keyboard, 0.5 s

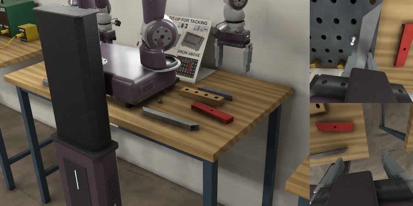R 235 485 1257, -1 100 -1, 77 0 -64, 94. L -260 616 1833, 0 100 0, -66 0 75, 25. Base. Camera 1603, -2 44 90, 100 5 0

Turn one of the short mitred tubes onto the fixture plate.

L> d1 f6 s2 q6 x25
